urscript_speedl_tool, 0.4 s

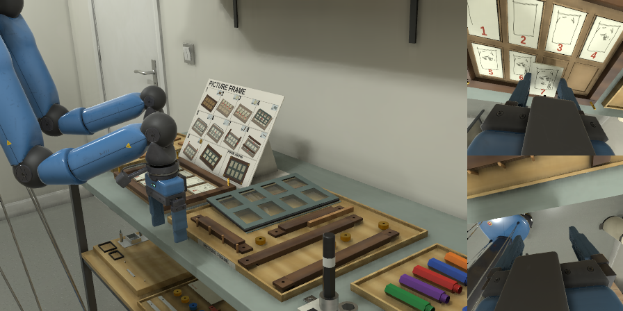R -171 529 1116, 0 100 0, 56 0 -83, 94. L -249 557 1560, -1 100 0, 55 1 -84, 55. Base. Camera 1470, -2 31 95, 100 5 0

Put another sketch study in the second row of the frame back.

speedl(in_tool([0.000, 0.000, 0.000, 0.00, 0.00, 0.00]), a=5) # right
rq_move(0) # right
speedl(in_tool([0.001, 0.031, 0.048, -0.01, 0.01, 0.03]), a=5) # left
rq_move(121) # left
set_base([0.000, 0.000, 0.000])
